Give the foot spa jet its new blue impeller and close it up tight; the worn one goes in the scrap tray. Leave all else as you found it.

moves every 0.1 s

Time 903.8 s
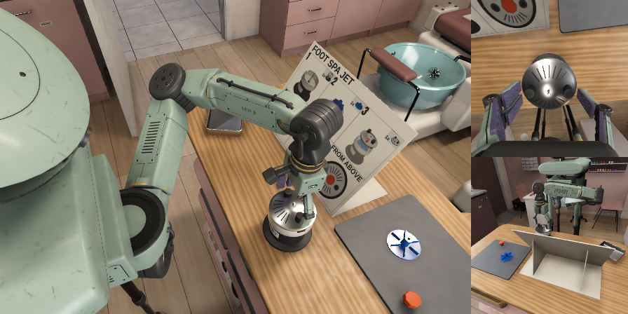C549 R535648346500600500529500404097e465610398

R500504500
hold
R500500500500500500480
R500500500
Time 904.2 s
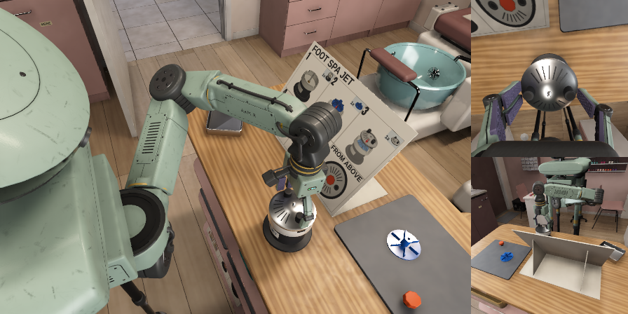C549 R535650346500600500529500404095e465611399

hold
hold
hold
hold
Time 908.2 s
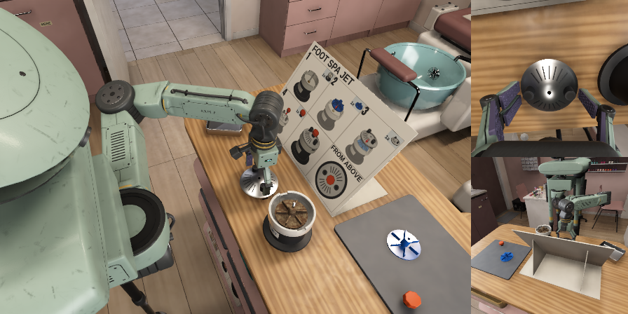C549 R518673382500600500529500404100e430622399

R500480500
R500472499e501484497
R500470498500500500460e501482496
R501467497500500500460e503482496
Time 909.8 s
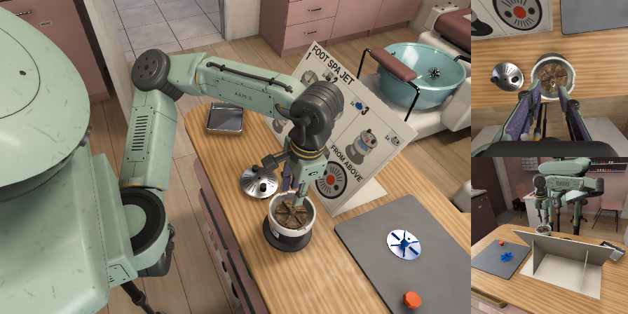C549 R534641347500600500529500404032e459598394

hold
hold
hold
hold
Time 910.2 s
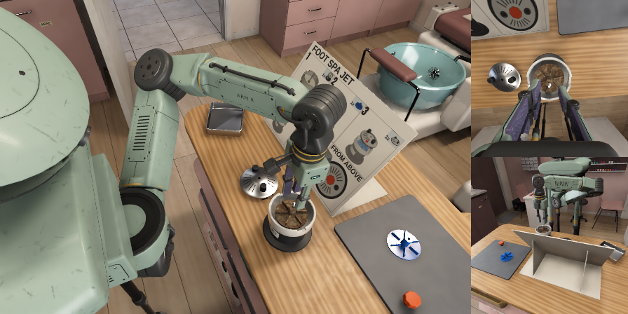C549 R534641345500600500529500404032e460598394

R500508500500500500495
R500516500
R500522500
R501522500
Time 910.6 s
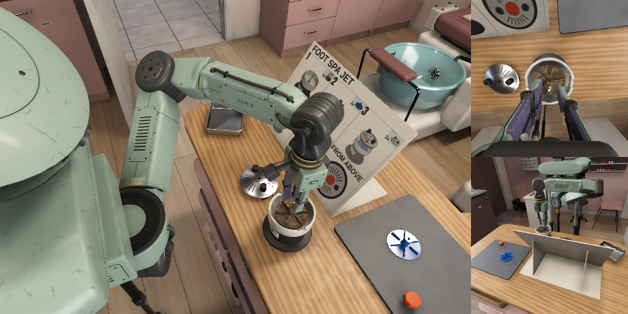C549 R534646345500600500529500404027e460600395

R500521500
R500518500e499505502
R500511500
hold
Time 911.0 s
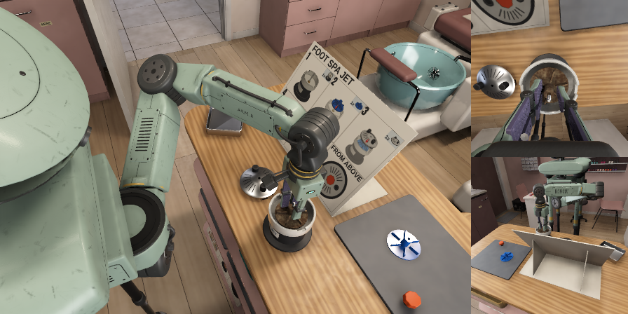C549 R535653345500600500529500404027e460603396

hold
R500499500500500500482
hold
hold
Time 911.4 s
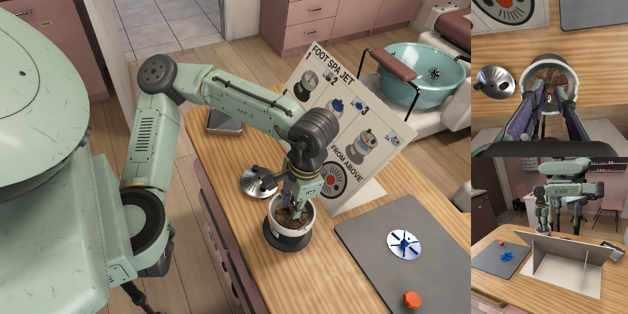C549 R535653345500600500529500404019e460603396

hold
hold
hold
hold
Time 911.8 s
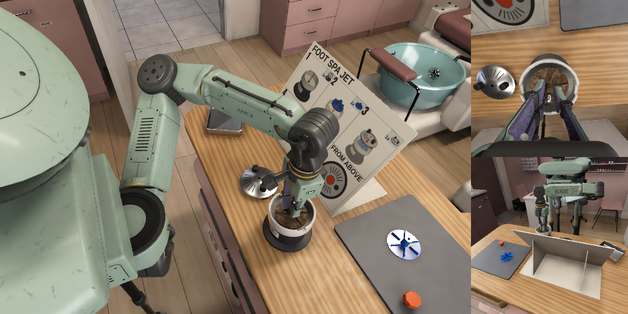C549 R535653345500600500529500404016e460603396

hold
hold
hold
R500490500
R500480500
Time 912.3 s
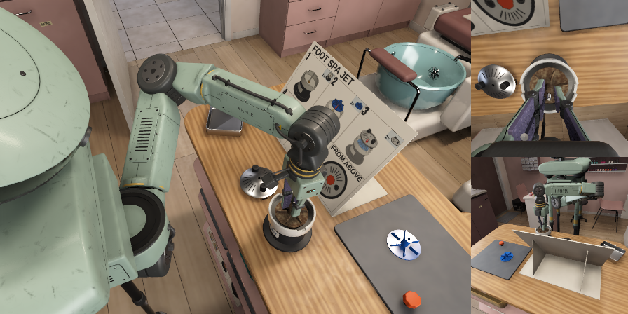C549 R535651345500600500529500404015e460602396

R500474500
R500473500
R500472501e499487494
R499473503e497488494
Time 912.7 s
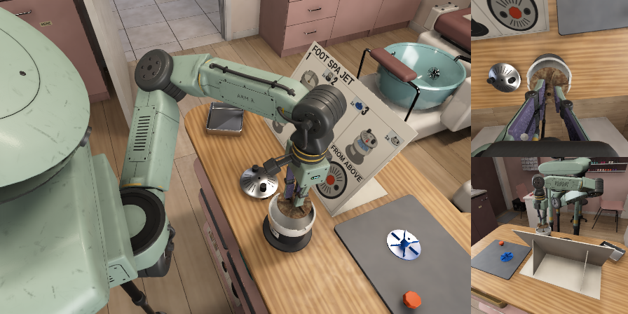C549 R535641346500600500529500404015e460598394

R495477511
R491483521
R486491534
R483498544e470514507
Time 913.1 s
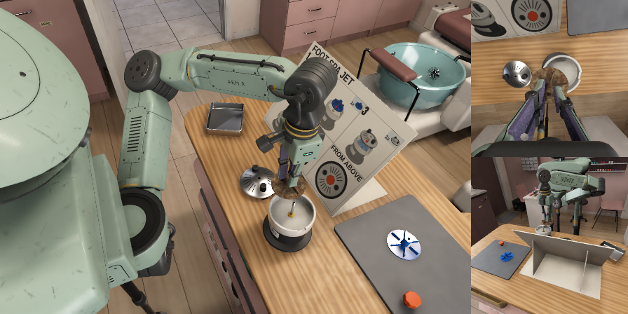C549 R530634356500600500529500404015e455599394

R480503549e467518507
R479506551e467519506
R480509550e465512501
R480512550e464504496
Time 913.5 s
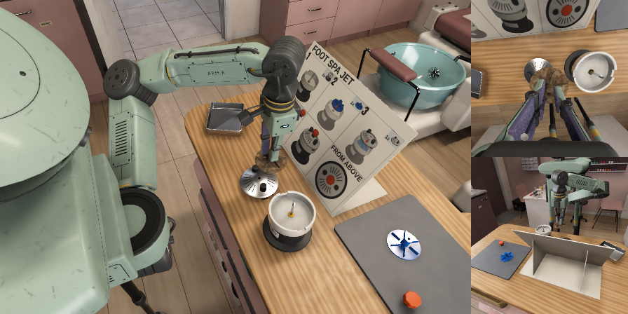C549 R523636374500600499529499404015e441606396

R479514550e466505495
R480514550e468502493
R480515550e472503493
R479515549e478509496
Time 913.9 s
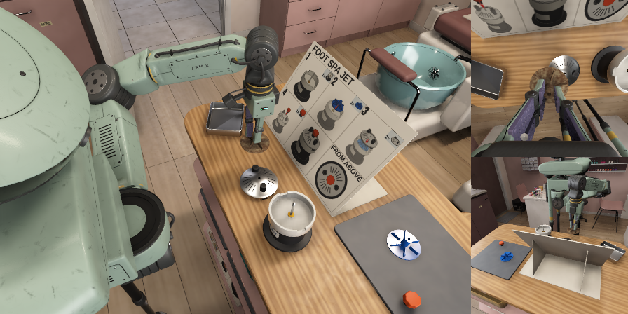C549 R513643397500600499529499404015e427607394

R480515549e482512498
R480515549e483501494
R480516550e485499494
R480516550e490505498
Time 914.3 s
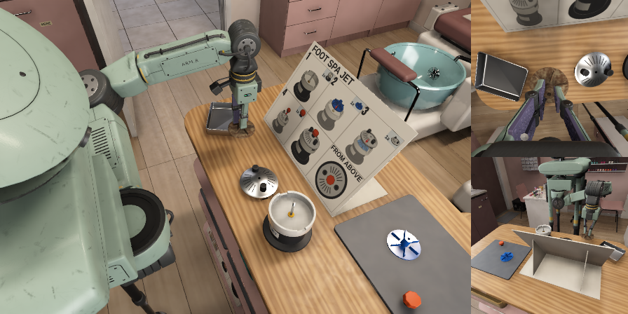C549 R505648414500600499529499404015e421610392

R480515550e494512502
R480516550e497513503
R481516547e499512503
R484515542e501510503
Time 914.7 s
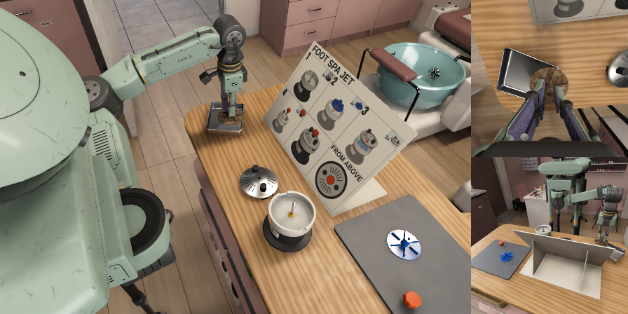C549 R495655436500600499529499404015e419615393

R486515534e501509503
R490516526e501509503
R494519517e501509503
R497522511
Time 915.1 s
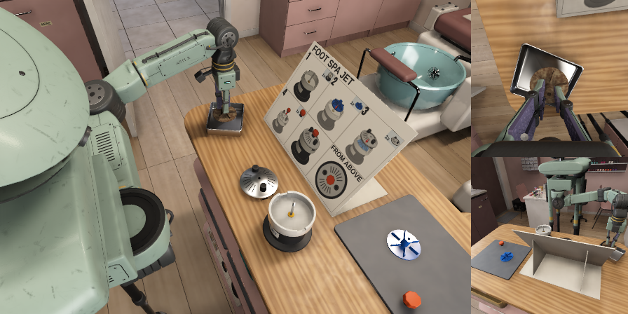C549 R491662445500600499529500404015e419619394

R499524505
R500522502
R500518500
R500512500
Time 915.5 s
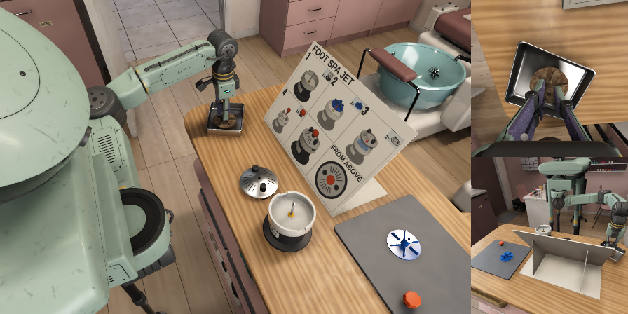C549 R491671447500600500529500404015e419624395

R500506499
R500502500500500500516
R500500500
hold
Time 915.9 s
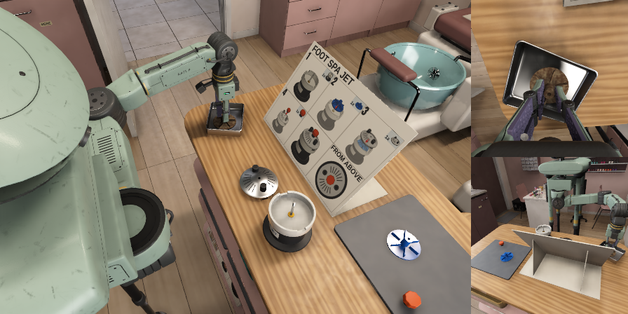C549 R491672447500600500529500404023e418625395

hold
hold
hold
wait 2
R500489500
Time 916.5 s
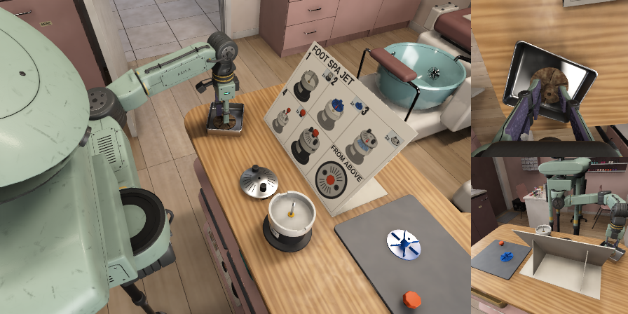C549 R491672447500600500529500404032e418625395

R501478499e502486498
R504472495
R508473490
R515478482
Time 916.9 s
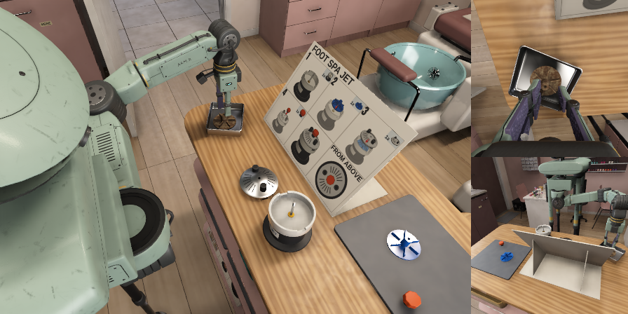C549 R493661444500600500529500404032e420619394

R520483475
R527487466e508489500
R531488460e512487501
R534489457e515488502
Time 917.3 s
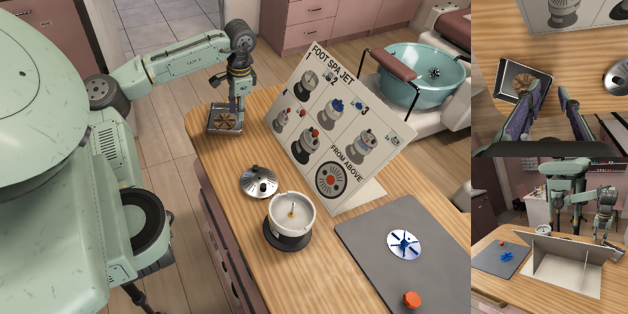C549 R504656430500600501529501404032e423615395

R535489456e518490503
R536490455e521490503
R535490456e523489503
R535490456e526489503
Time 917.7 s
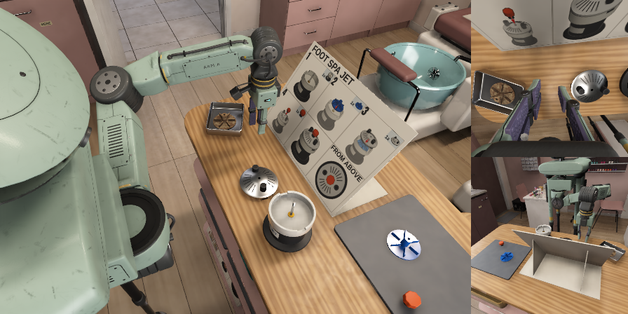C549 R519651412500600500529501404032e431610396

R535489456e528488502
R535490455e531488501
R535490456e533488500
R535490455e535487498
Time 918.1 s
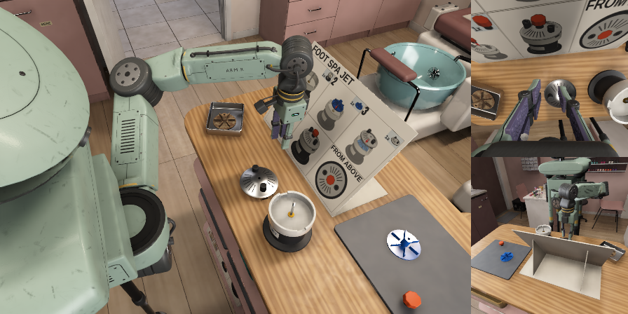C549 R534647394500600500529501404032e444605397

R535489457e536487496
R535489456e538487495
R536489456e540487493
R535490456e543497494
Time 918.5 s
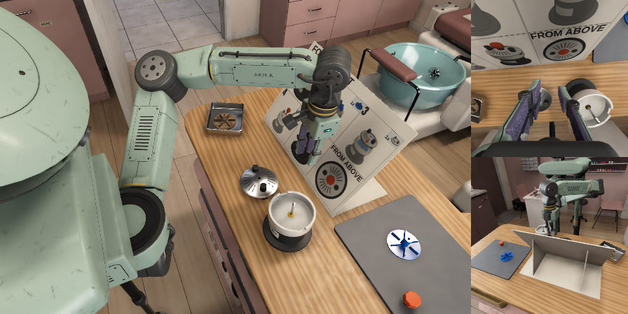C549 R549643376499600500529500404032e460599395

R535490455e547504494
R535490456e546501490
R535490457e544493484
R535490456e543490480
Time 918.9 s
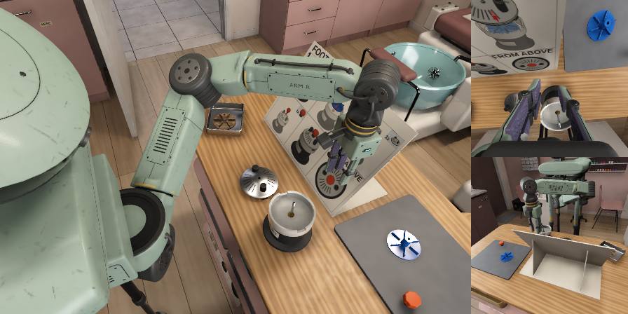C549 R563639359499600500529500404032e479599390

R535490456e542491477
R536490455e546500477
R536493457e548508476
R539502462e546509474
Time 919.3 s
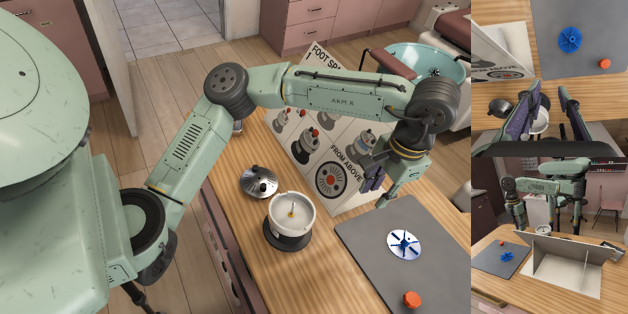C549 R578635341499600500529500404032e499598381

R542512468e542509472
R543523478e537513475
R541533488e530518481
R539540497e526522485
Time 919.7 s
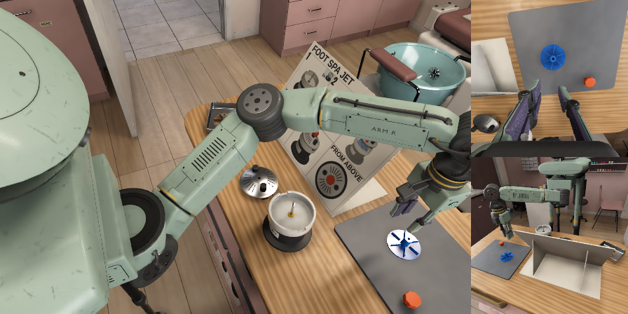C549 R596645333499600500529500404032e515603370

R535541502e521522488
R527534504
R519525504
R510513503
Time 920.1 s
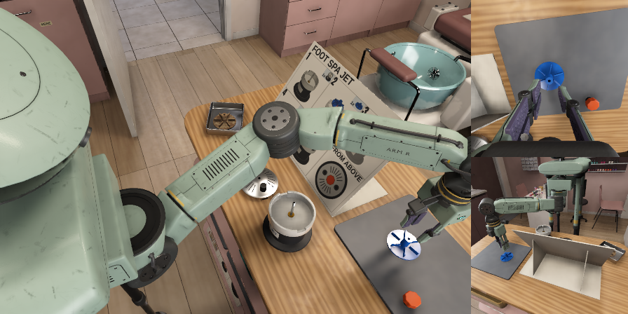C549 R606658334499600500529500404032e523611366

R504505502
hold
hold
hold
hold
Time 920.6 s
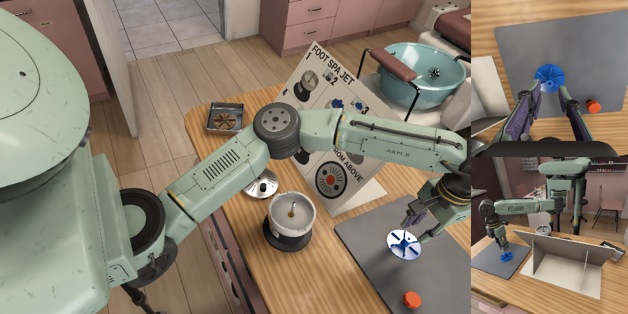C549 R606658334500600500529500404032e523612366

R500508500500500500495
R500516500
R500522500
R499522500
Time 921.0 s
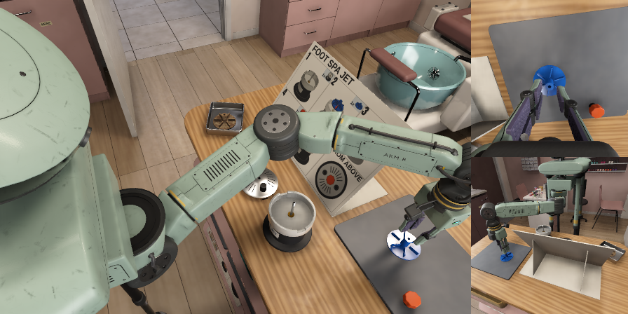C549 R606662334500600500529500404027e523614367

R499521500e498507505
R500518500
R500510500
R500504500
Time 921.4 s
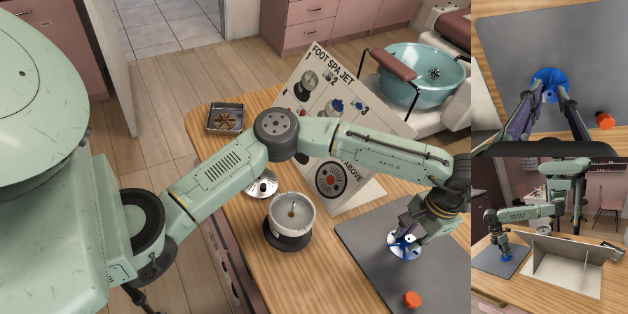C549 R606670334500600500529500404027e523617368

hold
R500500500500500500482
hold
hold
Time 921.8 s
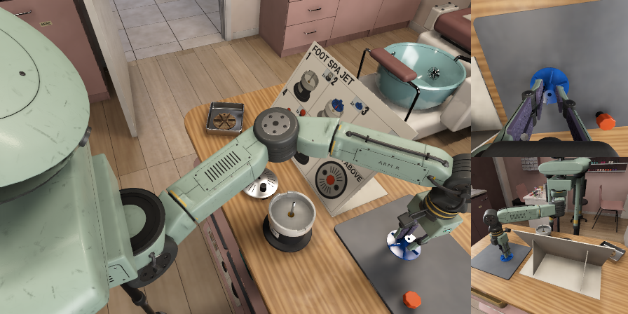C549 R606671334500600500529500404019e523617368

hold
hold
hold
hold
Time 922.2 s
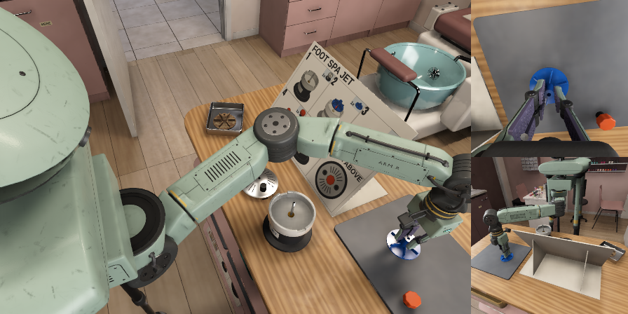C549 R606671334500600500529500404016e523617368

hold
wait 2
R498489500
R496478500
R490471498
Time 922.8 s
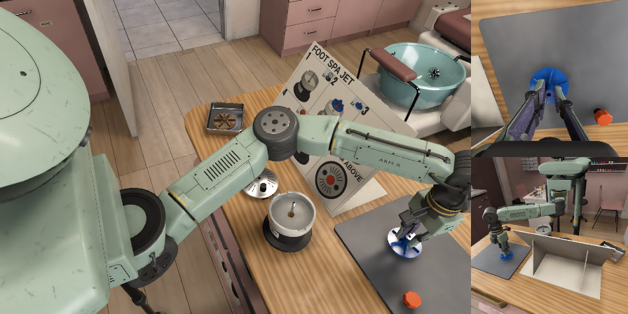C549 R606667334500600500529500404015e522615368

R483471497
R473470495e482480511
R465468494e477478514
R459467493e474478516
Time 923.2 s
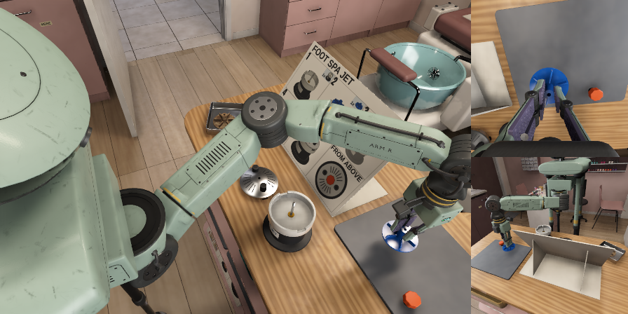C549 R596655332501600500529500404015e516608372

R455466492e472479516
R453467493e471480515
R451468494e470482514
R450471498e467484515
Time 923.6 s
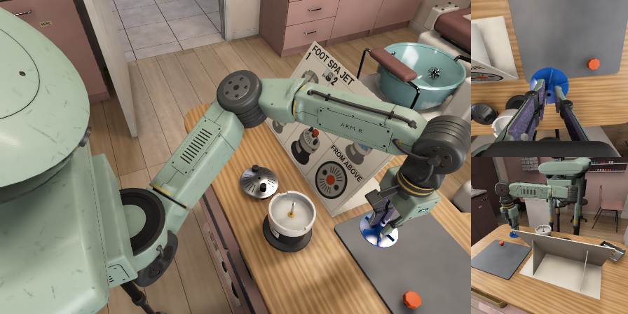C549 R579643330501600500529500404015e504600379

R448476504e463487517
R448484513e459494521
R447491520e455500524
R449498525e453506524
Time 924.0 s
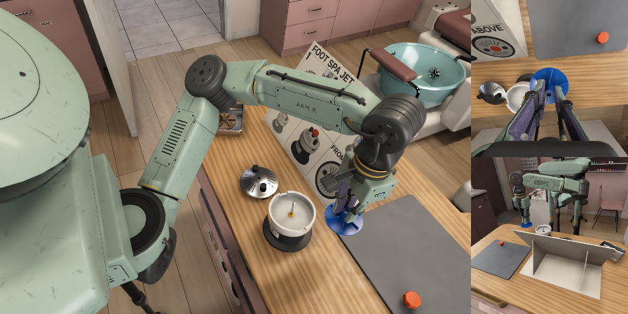C549 R556634333501600500529500404015e486596387

R452502528e453511523
R460505526e459513519
R468506522e466512514
R478508515
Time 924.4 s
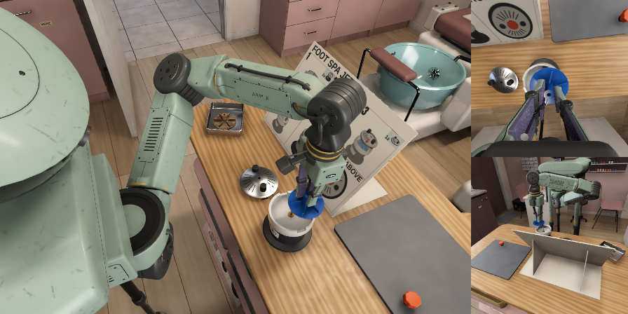C549 R538636343501600500529500404015e469601394

R485509510
R492507505
hold
hold
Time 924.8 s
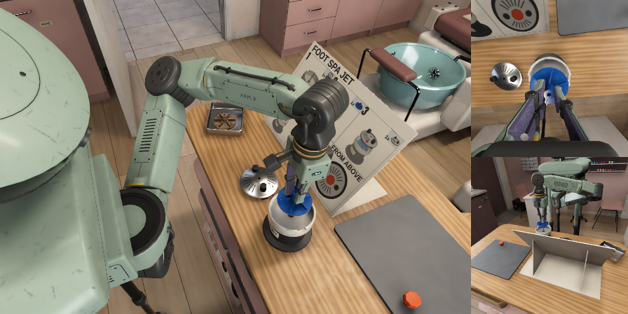C549 R534638345500600500529500404015e465604396

R500500500
hold
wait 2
R501501500
R501503500
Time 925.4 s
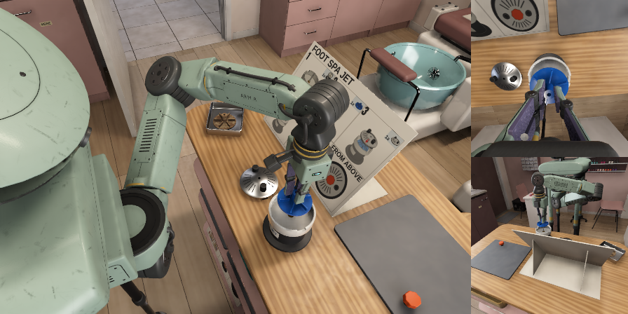C549 R535638346500600500529500404015e465604396

R500504499
R500505499
R500505500
R500505501
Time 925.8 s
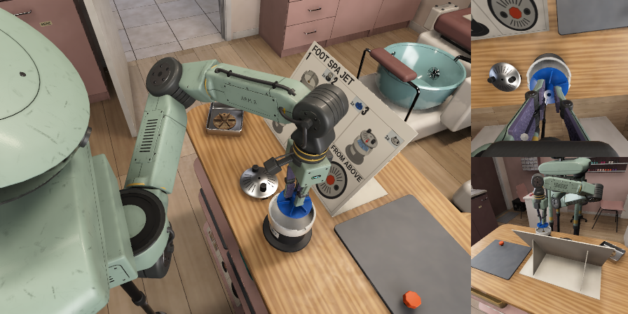C549 R535641345500600500529500404015e465605396

R500505501
R500506500
R500506499
R500505499
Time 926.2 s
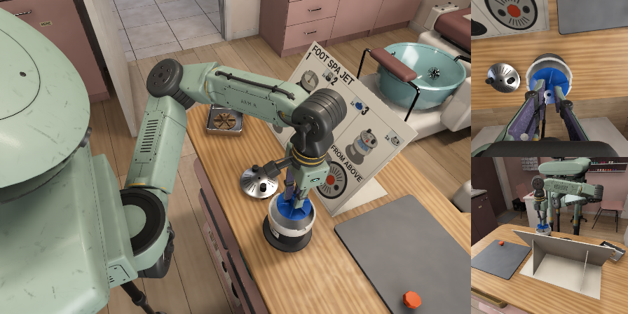C549 R535643345500600500529500404015e465606397

R500505500
R500506500
R500506500
R500506500
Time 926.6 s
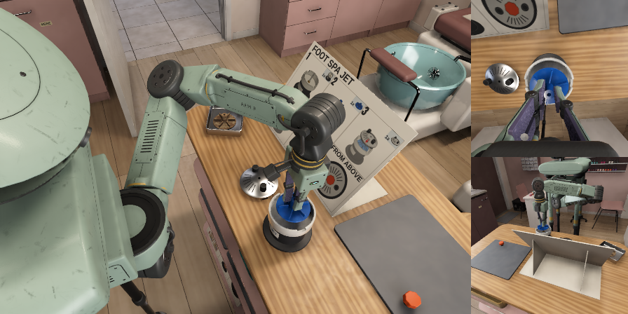C549 R535645345500600500529500404015e465607397

R500505500
R500505500
R500505500
R500506500
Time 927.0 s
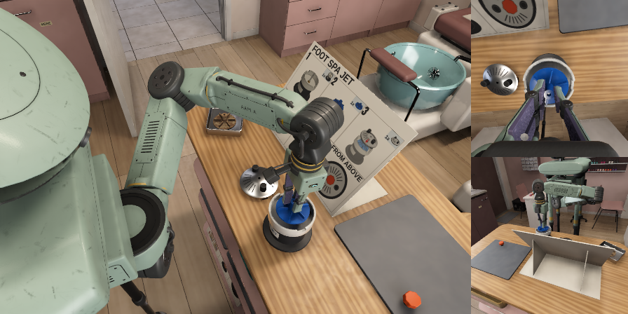C549 R535647345500600500529500404015e465608398

R500506500
R500506500e498499500
R500505500
R500505500
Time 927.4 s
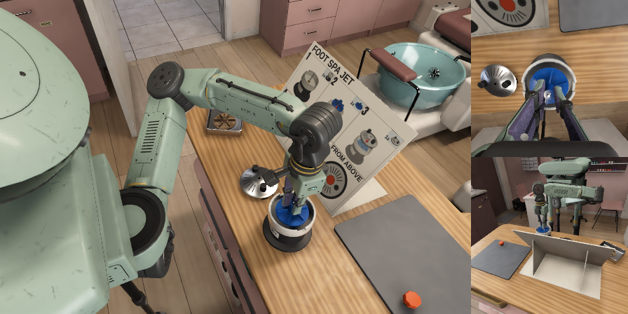C549 R535650345500600500529500404015e464608398

R500505500
R500506500
R500506500
R500506500
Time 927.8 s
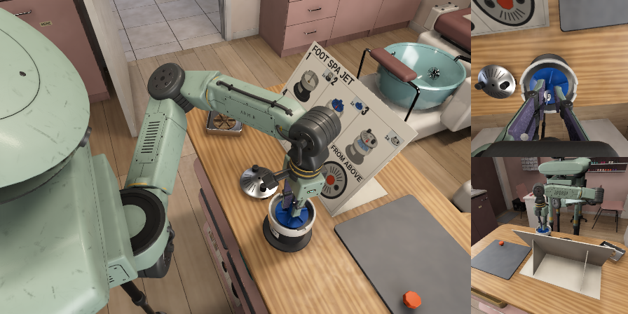C549 R535652345500600500529500404015e464610398

R500504500
hold
R500500500
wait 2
R500500500500500500517
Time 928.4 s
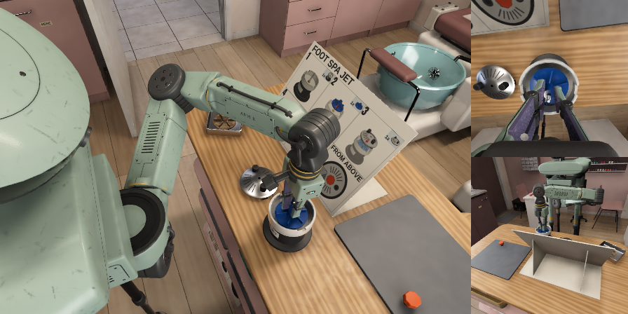C549 R535653345500600500529500404015e464610399

hold
hold
hold
hold
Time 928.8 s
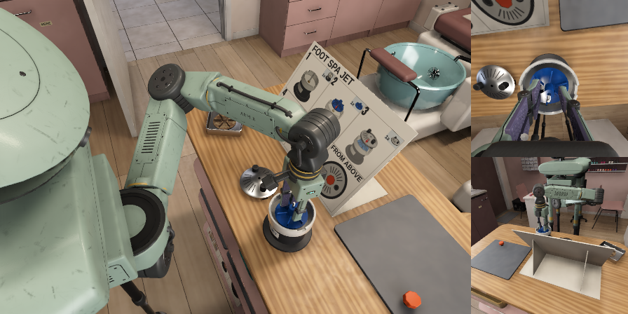C549 R535653345500600500529500404033e464610399

hold
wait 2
R500489500
R500479500
R499471501
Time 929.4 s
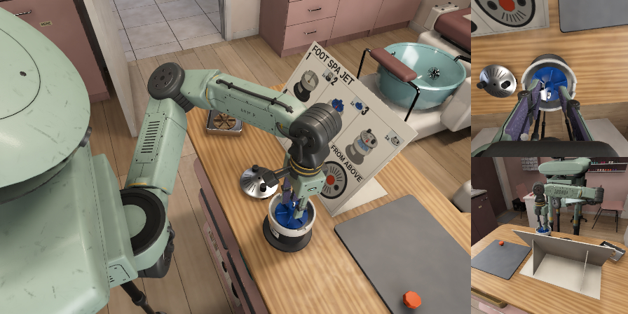C549 R535649345500600500529500404033e464609398

R498471503500500500540
R495474512500500500540e490491498
R491482522500500500540e482498501
R485490535500500500540e467499502
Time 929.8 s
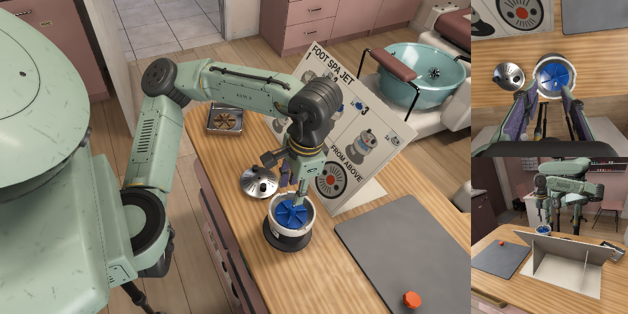C549 R533640349500600500529500404042e461606397

R481497543500500500540e457499501
R478503549500500500540e453504501
R478510548500500500537e455502497
R480521545e461509498
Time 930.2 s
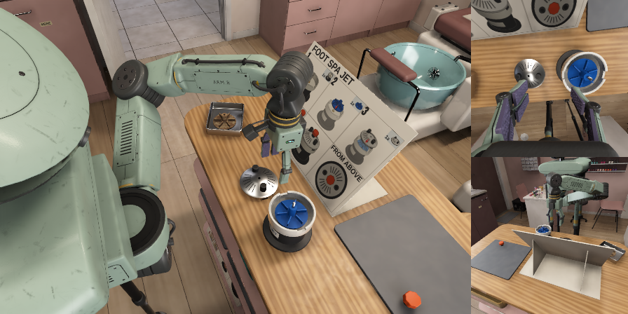C549 R524640369501600499529499404081e442607397

R484531537e469513499
R488540527e474511498
R492545519e479509498
R495537511e488510500
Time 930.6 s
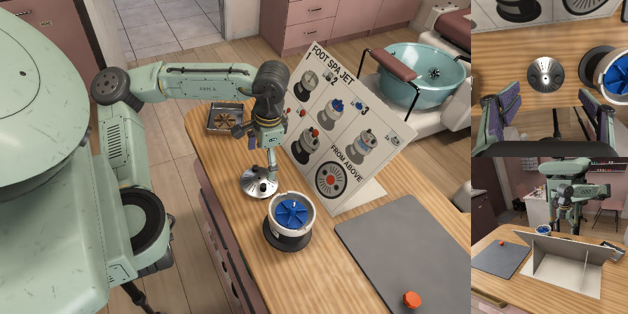C549 R518655381500600499529499404100e431612396

R498527505501500500500
R499514502
hold
R500500500
